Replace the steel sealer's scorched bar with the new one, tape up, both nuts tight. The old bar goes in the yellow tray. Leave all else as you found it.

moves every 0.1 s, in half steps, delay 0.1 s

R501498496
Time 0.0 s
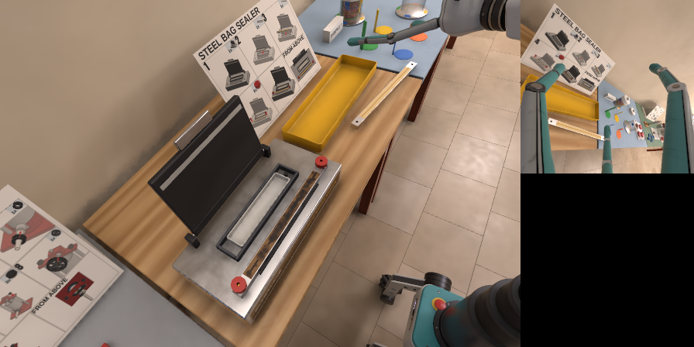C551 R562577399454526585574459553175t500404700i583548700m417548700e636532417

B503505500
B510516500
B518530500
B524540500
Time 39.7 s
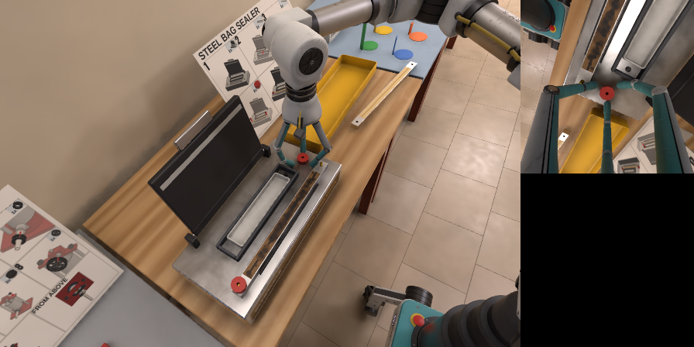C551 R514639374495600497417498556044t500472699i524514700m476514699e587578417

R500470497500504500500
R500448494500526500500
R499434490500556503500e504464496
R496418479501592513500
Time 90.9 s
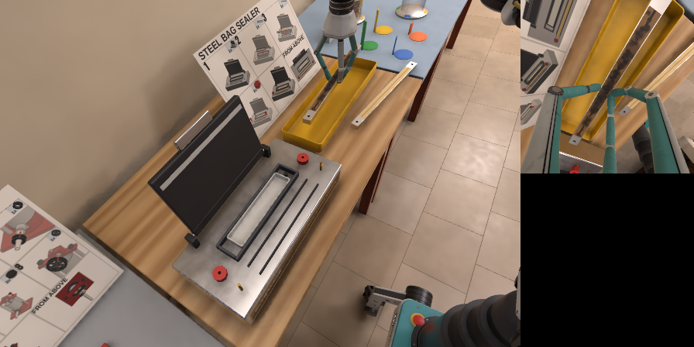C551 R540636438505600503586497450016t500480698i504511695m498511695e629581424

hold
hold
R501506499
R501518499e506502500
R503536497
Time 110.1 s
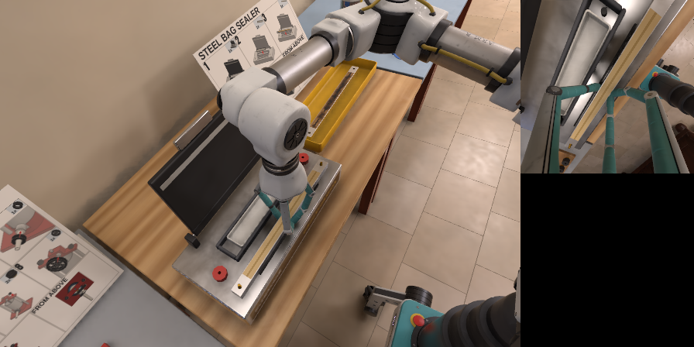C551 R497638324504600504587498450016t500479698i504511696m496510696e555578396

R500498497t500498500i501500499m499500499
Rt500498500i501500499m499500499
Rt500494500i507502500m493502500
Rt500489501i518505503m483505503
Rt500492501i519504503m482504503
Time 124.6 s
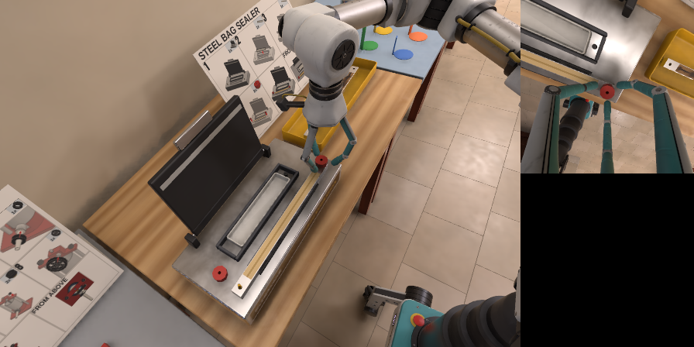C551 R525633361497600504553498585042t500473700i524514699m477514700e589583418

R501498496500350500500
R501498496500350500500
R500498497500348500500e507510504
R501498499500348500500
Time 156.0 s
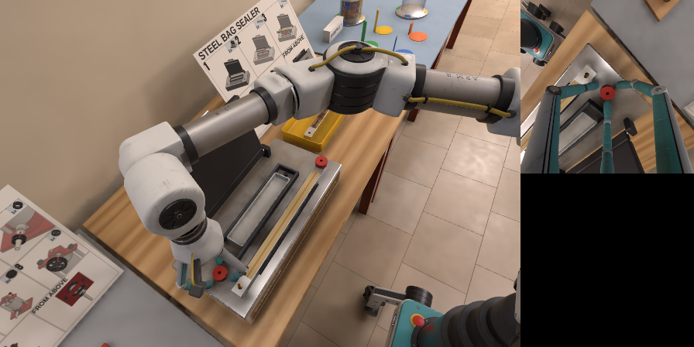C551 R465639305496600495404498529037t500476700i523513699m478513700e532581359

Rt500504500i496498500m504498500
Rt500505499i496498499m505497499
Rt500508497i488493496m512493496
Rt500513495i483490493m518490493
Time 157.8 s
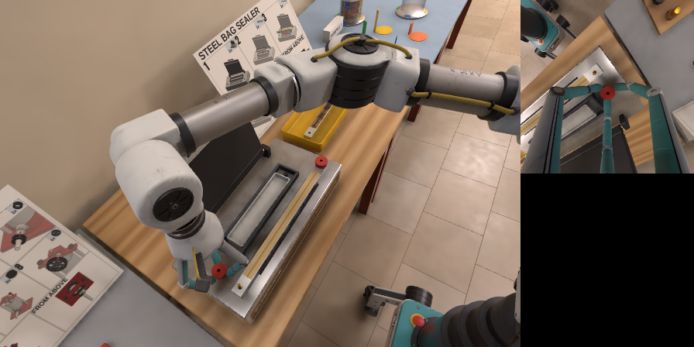C551 R467631304497600495401498511024t500482699i517510699m485509699e532577358

R547492468500418500500
R539498474501430499500
R529500478501448499500
hold
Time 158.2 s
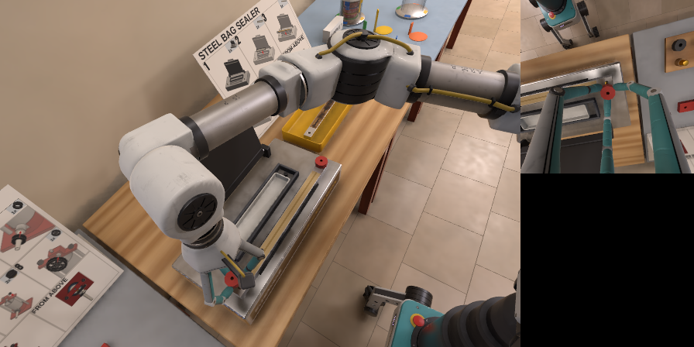C551 R472630299499600494405498469024t500482699i517510699m485509699e533576360

R511498492499486499500
R504498496
hold
hold
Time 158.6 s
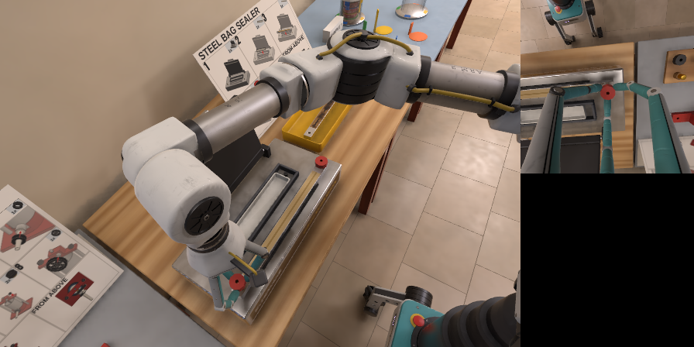C551 R473630298501600494408498460024t500482699i517510699m485509699e533577360

hold
R500498497501500501500
R501500499
R501502499
R500506500
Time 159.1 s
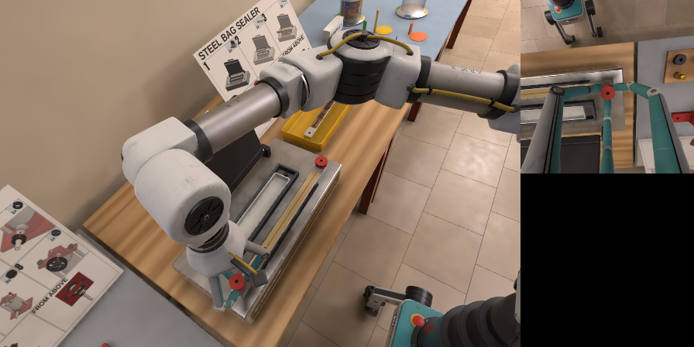C551 R473630298500600494408498460024t500482699i517510699m485509699e533577360

R500508500i482490493m517492494
R500508500
R501506496
hold
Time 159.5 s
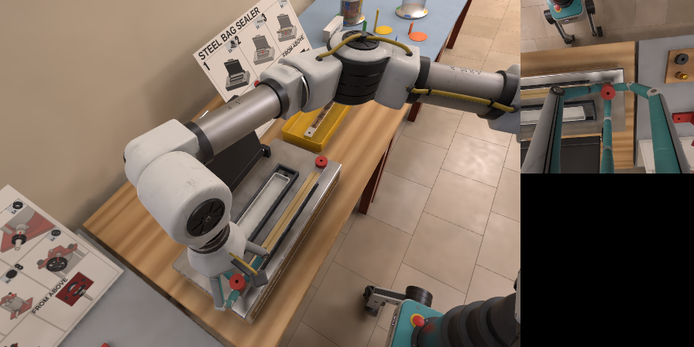C551 R473631298500600494408498460024t500482699i517510699m485509699e533577360

R503502497
hold
R501502501
hold
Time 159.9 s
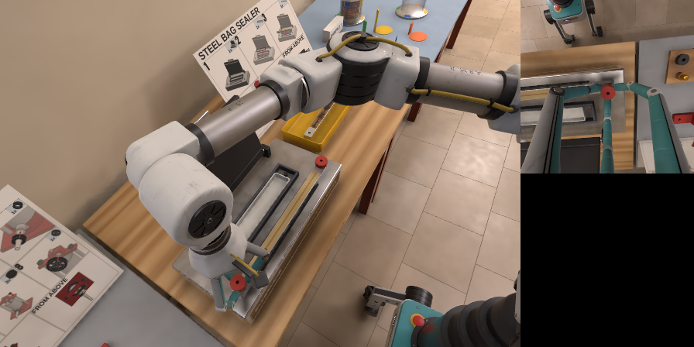C551 R473632298500600494408498460024t500482699i517510699m485509699e533578361

R497502500
Rt500511497
R499502496
Rt500507499i487493496m512494496
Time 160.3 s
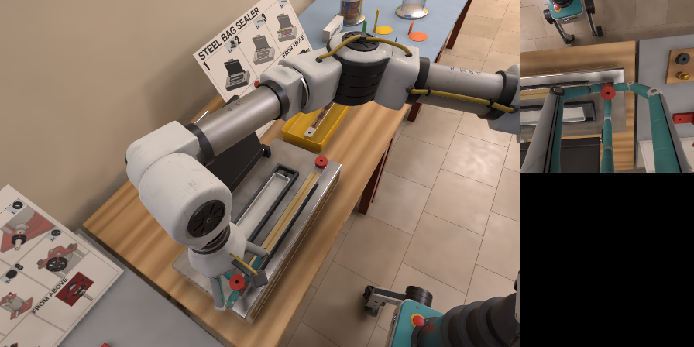C551 R472632298500600494408498460024t500482699i517510699m485510699e533578361

R501502496t500508498i485492495m514494495
Rt500507498i486492495m512495496
R503500497
hold
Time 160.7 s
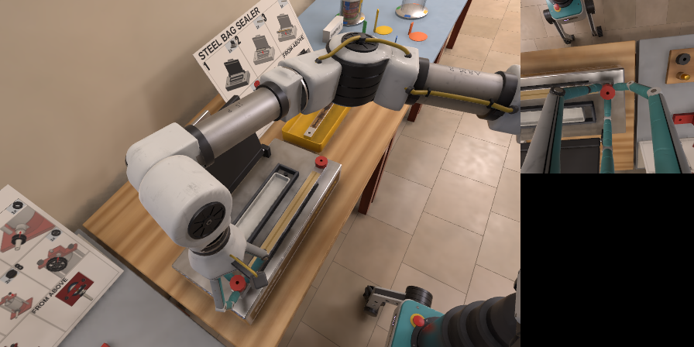C551 R473632298500600494408498460025t500482699i517510699m485509699e533578360

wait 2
R501504499
R501508499500506500500
R503508497500544500500
R501504496500588500500
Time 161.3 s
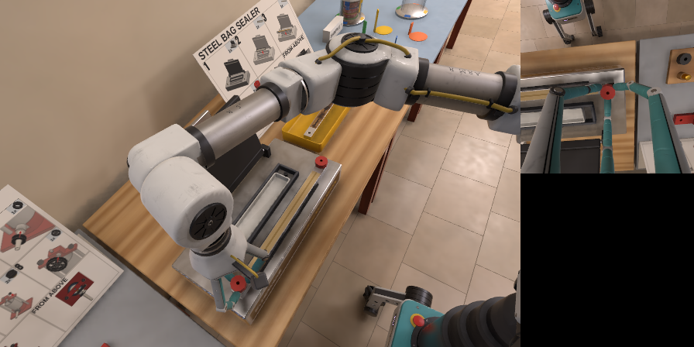C551 R473633298500600494408498462025t500482699i517510699m485510699e533578361

R501500496500624500500
R500500494500640500500t501509497i483493494m512492495
R500500494500644500500t501511497i481492493m514490494
R499500496500646500500t501512497i480492493m516490494
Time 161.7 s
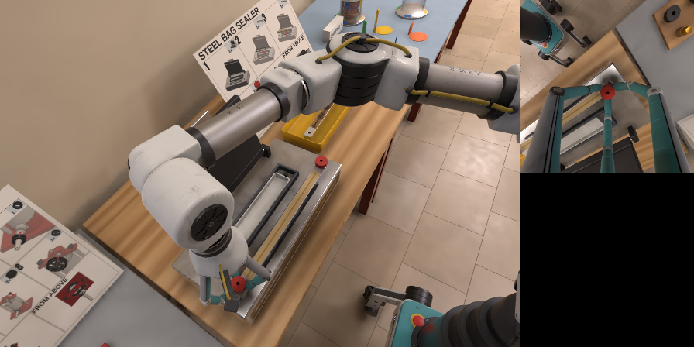C551 R475634298497600495403498523024t500481699i517509699m485510699e533578361

R500500497500648500500i481491493
R500500497500648500500t501512496
R500500497500648500500t501512496i482490493
R500500497500648500500
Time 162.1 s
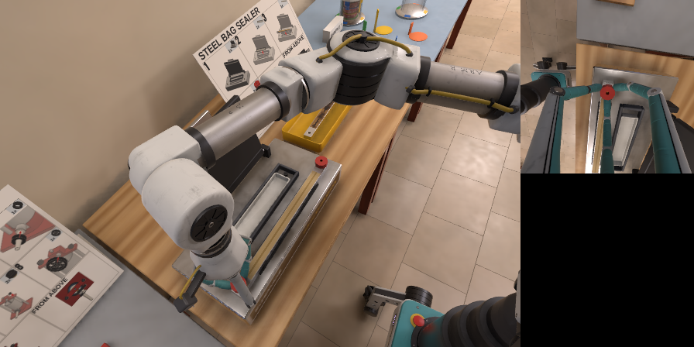C551 R478634296495600499449498586024t500482699i516510699m485509699e533577360

R500500497500648500500
R499500499500648500500
R500500500500648500500
R500500500500648500500
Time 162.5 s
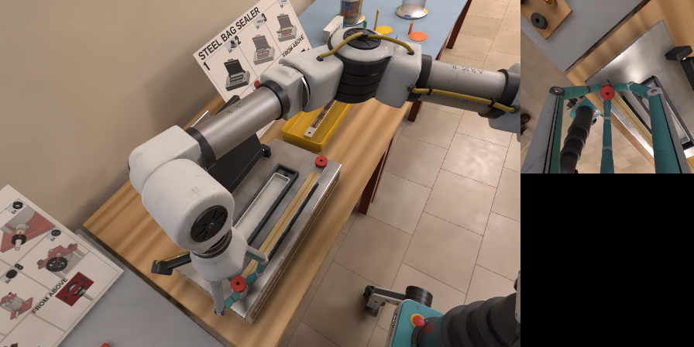C551 R478634293495600503525498597024t500482699i516510699m485509699e533576360

R500500500501648499500
R499500499501648499500
R499498499501648499500
R501498499501648501500
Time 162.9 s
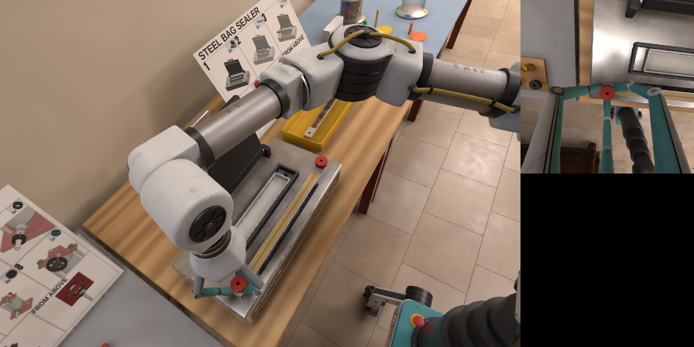C551 R476634290500600505587498549024t500482699i516510698m485509699e533575360

R501498499501648501500
R501498499500648500500
R501500499500648500500e501488499
R501498499500648500500
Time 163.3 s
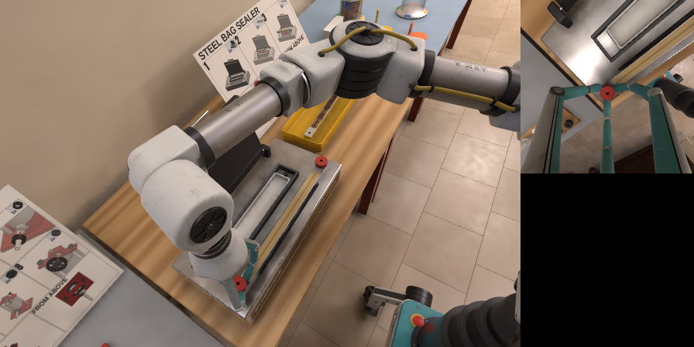C551 R473634290503600504596498472024t500482699i516510698m485509699e534573360

R501498499500648500500
R501498499500648500500t501512497i483489494m518492494
R501498499500648500500
R501498499500648500500
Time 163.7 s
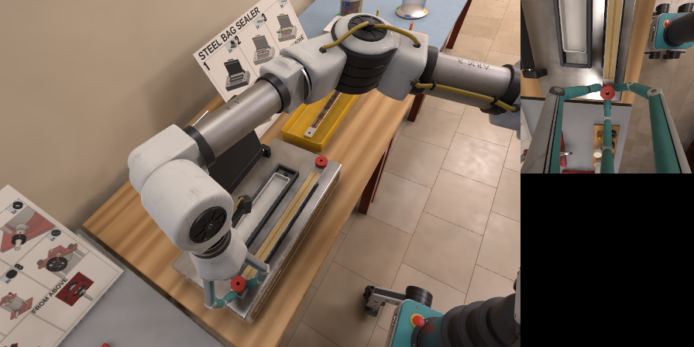C551 R470634292505600500547498412024t500482699i516510699m485509699e534571360

R501498499500648500500
R503498497499640499500t501509497i486492495m513493495
R503498497499604499500t500503500i495497499m504498499
R503496497500556500500t500499500i500501500m499500500
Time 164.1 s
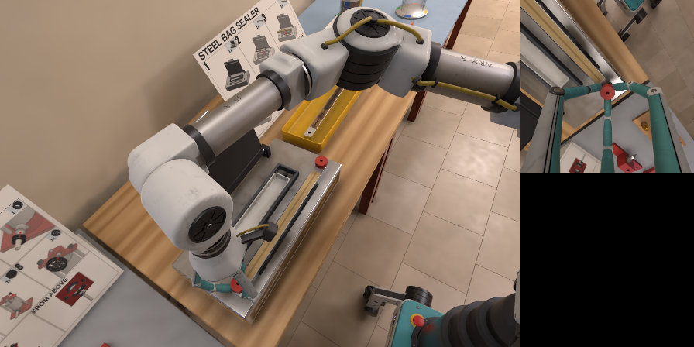C551 R470634295504600496471498404024t500482699i517509699m485510699e534569360

R503496497500482500500t500499500i501501500m499501500
R503496497500420500500t500498500i501501500m499501500
R501498499500376500500t500498500i502501500m498501500
R501498499500358500500t500495500i505503500m495503500
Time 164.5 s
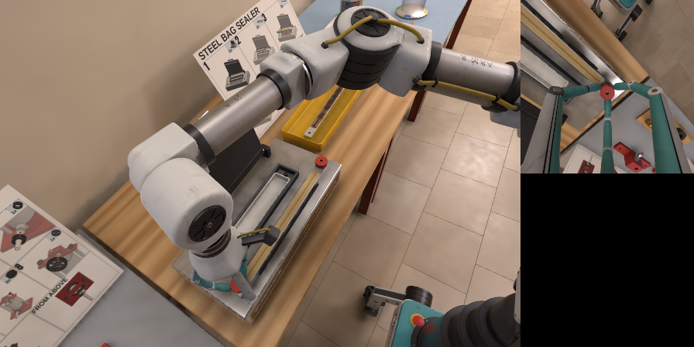C551 R470633295505600496478498402029t500479700i518511699m483511700e535568360

R500500497500350500500t500494500i505503500m493503500
R501498496500350500500m495502500
R501498496501348501500
R500498497501348501500
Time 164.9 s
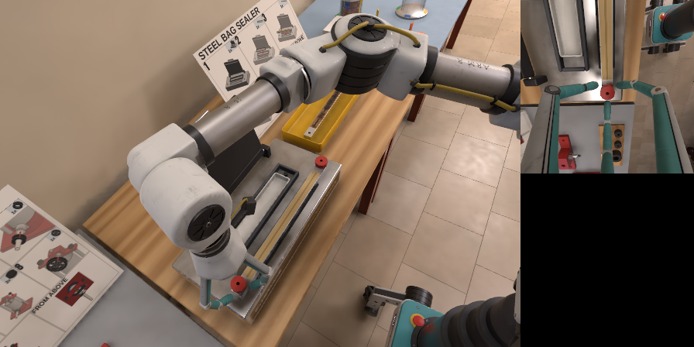C551 R470634292506600501555497416042t500473700i523514699m476514700e534571360

R501498499501348501500
R500500497500348500500
R500498497500350500500
R501498496500350500500
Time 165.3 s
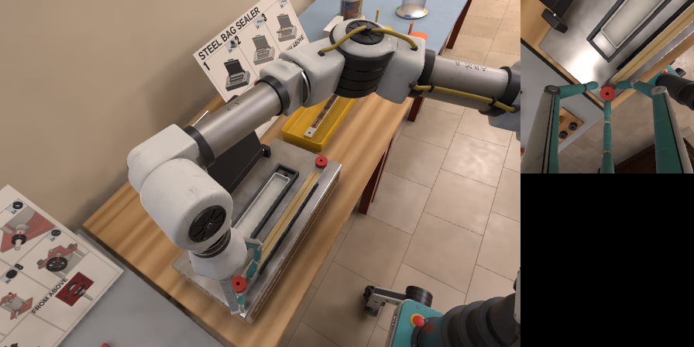C551 R473634290503600505599498483042t500473700i524514699m476514700e534573360

R503498497500350500500
R503500497500348500500
R501500499500348500500
R500498497500348500500
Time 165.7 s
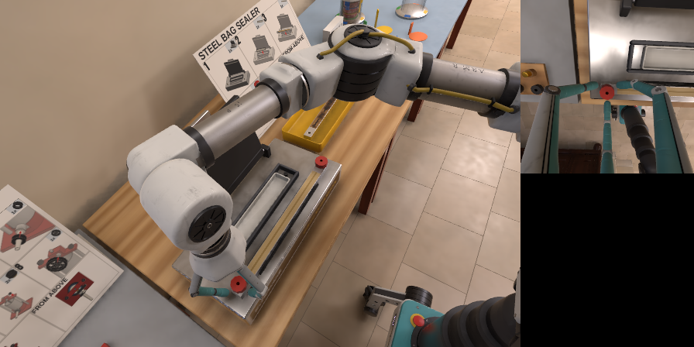C551 R477634290499600505580498560042t500473700i524514699m476514700e533575360

R500498497501348501500
R500498497501348501500
R503498497500348500500
R503498497500350500500
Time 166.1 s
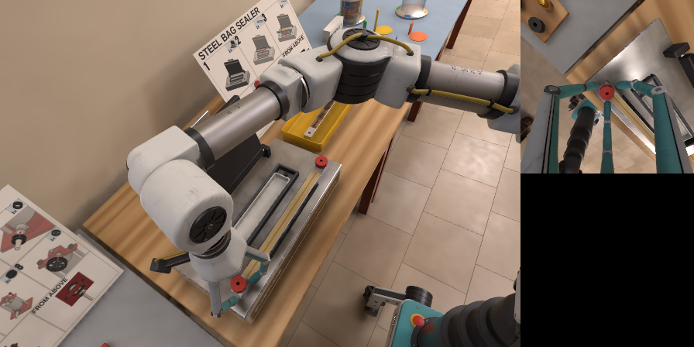C551 R478634293495600503510498599042t500473700i524514699m476514700e533576360

R501498499500350500500
R501500499500350500500
R500500497500348500500
R500498497500348500500
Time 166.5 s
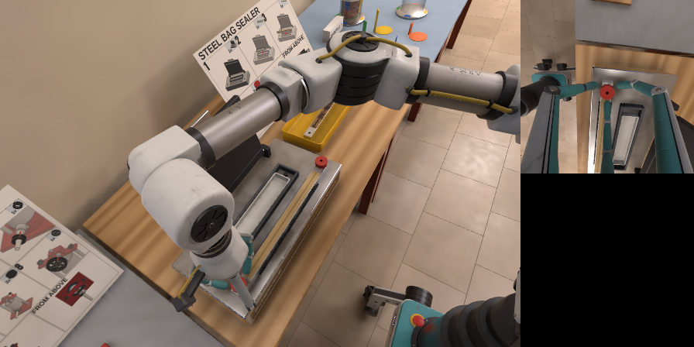C551 R478634297495600498434498575042t500473700i524514699m476514700e533577361

R500498497500348500500
R500498497500348500500t500503500i498499500m503498500
R501498499500348500500t500509500i493496500m507495500
R501498499500356500500t500502500i498499500m502498500
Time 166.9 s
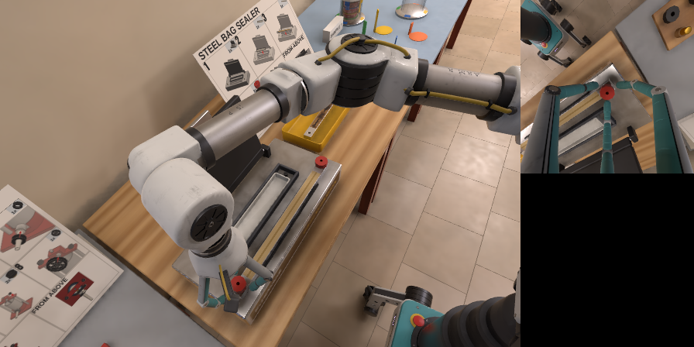C551 R474634298497600495400498503039t500475700i523513699m478513700e533579361

R501498499500394500500t500506498i492495498m508495498
Rt500504500i498499500m503498500
Rt500504500i497498500m504498500
Rt500501500i498498500m503499500
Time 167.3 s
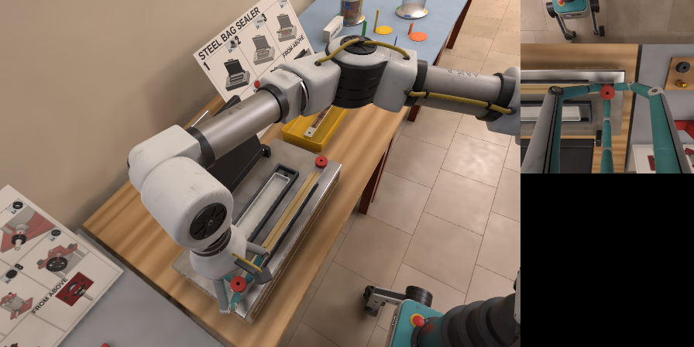C551 R472633298501600494413498450027t500480699i518511699m483509699e533579361

Rt500505498i491494497m510495497
Rt500511496i485490494m516492494
R501500496500524500500t500512496i484490494m517492494
R501498496500568500500m516492494
R501498496500610500500
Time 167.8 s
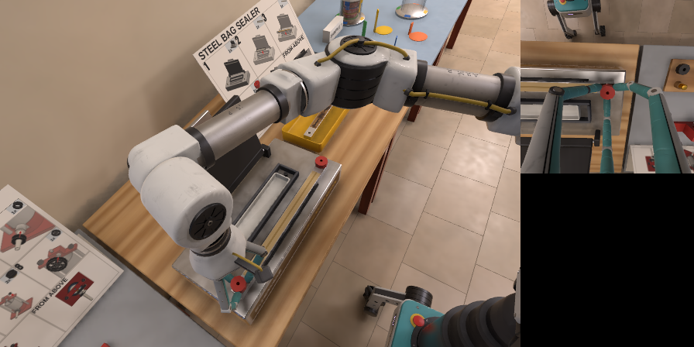C551 R472634298501600494413498451025t500481699i516510699m485509699e533579361

R501498496501636499500
R501498496501646499500
R501498496500650500500
R500498497500650500500t500506498i489496497m509492496
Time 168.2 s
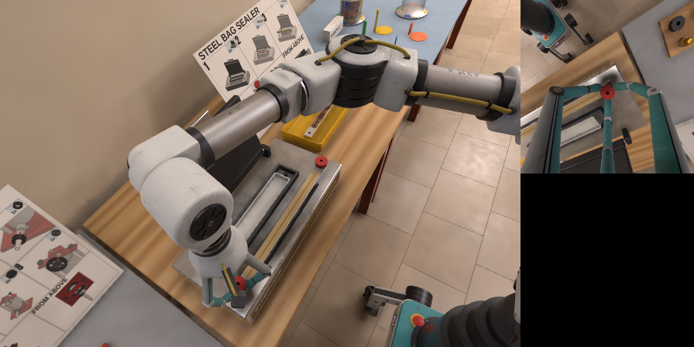C551 R475634298498600495401498512024t500481699i517508699m485510699e533579360

R500498497500650500500t500507498i488496496m510492496
R500498497500652500500t500508498i487495496m511491496
R500498497500652500500t500509497
R500498497501652501500
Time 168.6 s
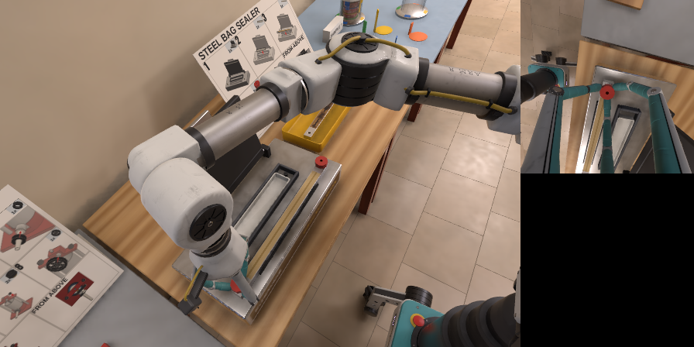C551 R478634296495600498440498580025t500481699i516509699m484509699e533578360

R500498497500652500500t500510497i487494496m513492495
R500498497500652500500m513491494e500488497
R500498497500652500500i487494495m514491494
R500498497500650500500i486493495
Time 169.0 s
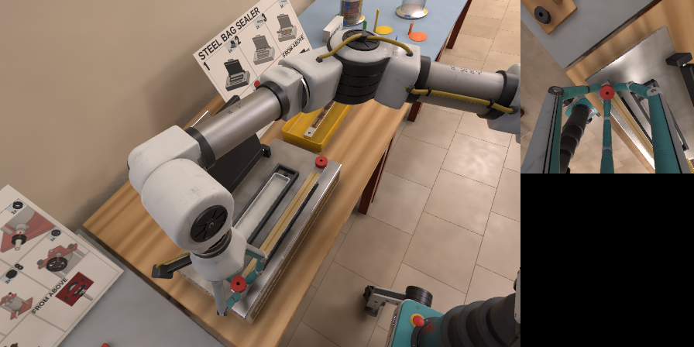C551 R478634293495600503518498598025t500481698i516509699m484509699e533577360

R500498497500650500500t500511497m514490494
R500498497500650500500m515490494
R501498499500652500500i485493495
R501498499501652499500m515489494
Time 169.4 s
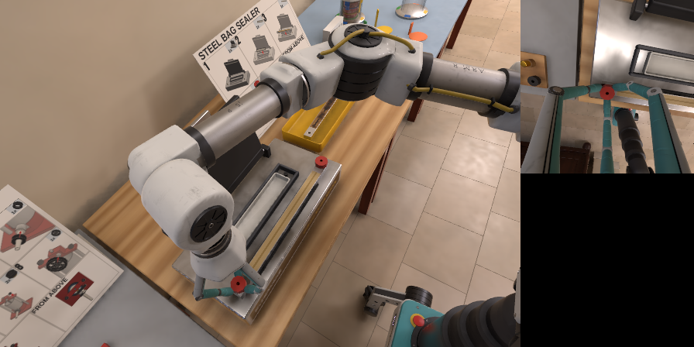C551 R476634290499600505584498554024t500481698i516509698m484509699e533575360

R501498499501652499500
R501498499501652499500
R501496499500652500500
R501496499500652500500
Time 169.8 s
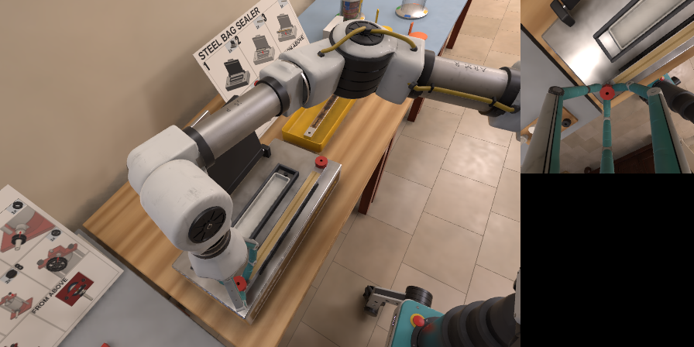C551 R473634290504600505597498475024t500481698i516509698m484509699e533573360

R501498499500650500500
R501498499500650500500
R501498499500650500500
R501496499500652500500
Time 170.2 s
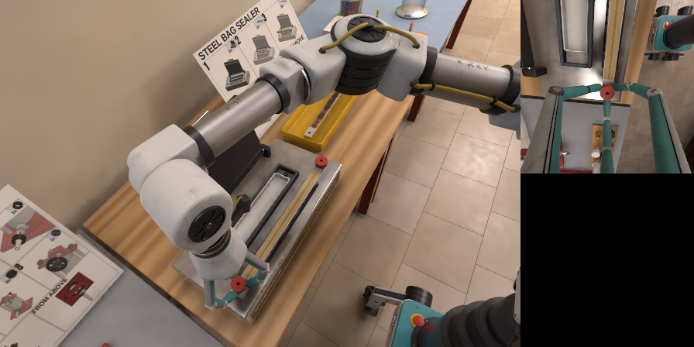C551 R470634292506600500549498413024t500481698i516509698m484509699e534571360

R501496499500652500500
R500498497500628500500t500505498i493496497m508495497
R501500496500586500500t500500499i499500500m500500501
R501500496500520500500t500499500i500501500m499500500
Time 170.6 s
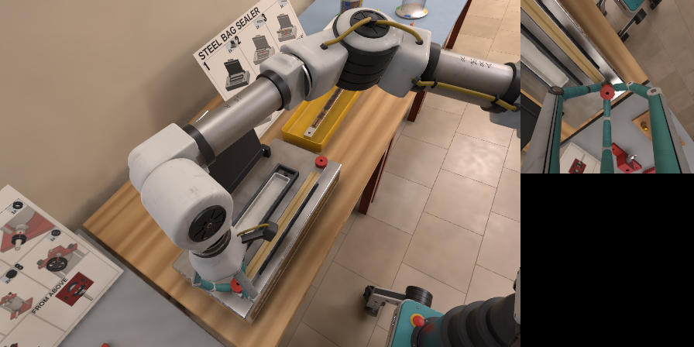C551 R470634295504600496471498404025t500481698i516510699m484509699e534569360

R503500497500448500500t500499500i501501500m498500500
R503500497500394500500t500498500m498501499
R503500497500364500500t500498500i502501500m498501500
R501498499500354500500t500495500i505503500m495503500
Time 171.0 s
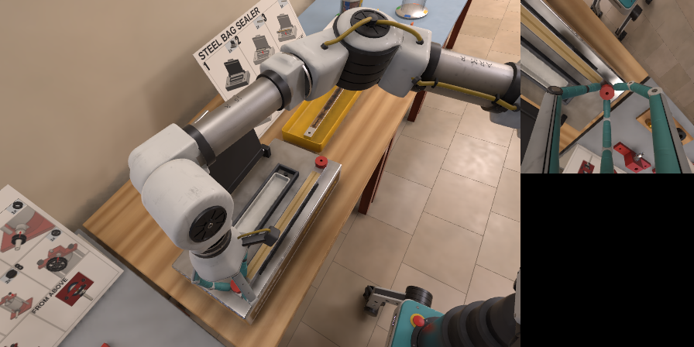C551 R470634295505600496478497402029t500479698i518511699m482510699e534569360

R500498497500350500500t500495501
R500498497501350501500i504502500m496503500
R500498497501348501500i502501501
R503498497501348501500
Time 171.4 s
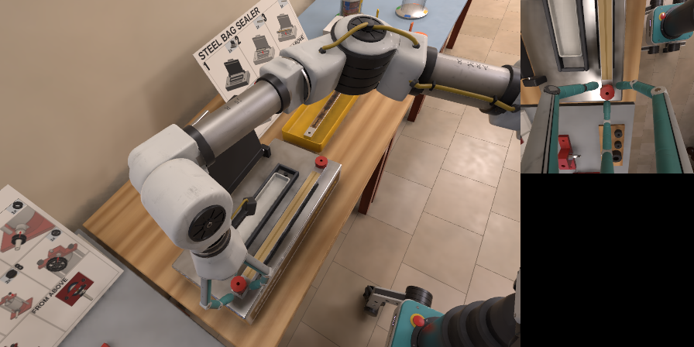C551 R470634292506600501555497416040t500473699i522513699m477513699e534572360

R503498497500348500500
R501498499500348500500
R500498497500350500500
R500498497501350501500
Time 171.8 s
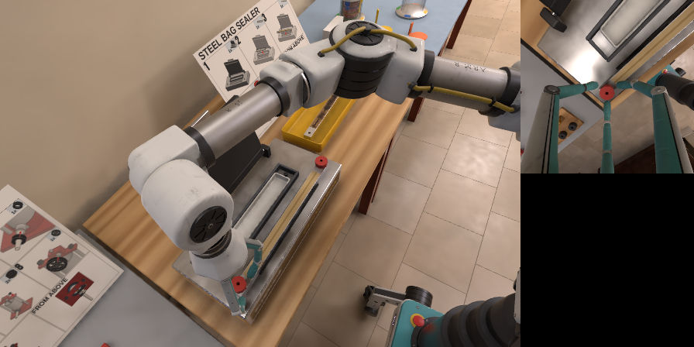C551 R473634290503600504599498483042t500473699i524514700m476514699e533574360

R501500496501350501500
R503498497500348500500
R503498497500348500500
R501498499500348500500
